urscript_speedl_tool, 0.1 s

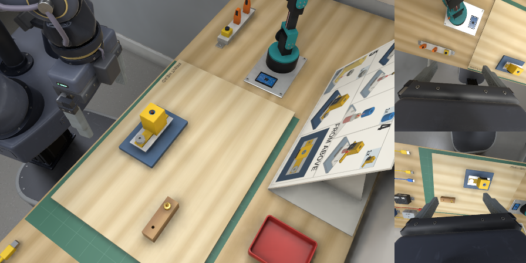R -170 444 351, 0 100 0, 36 0 93, 110. L 76 438 710, 0 100 0, -36 0 -93, 110. Base. Camera 1459, -2 84 55, 100 2 0

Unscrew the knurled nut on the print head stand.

speedl(in_tool([0.000, -0.006, 0.001, 0.00, 0.00, 0.00]), a=5) # right
rq_move(0) # right
speedl(in_tool([0.000, 0.006, -0.001, 0.00, 0.00, 0.00]), a=5) # left
rq_move(0) # left
set_base([0.014, -0.052, 0.48])
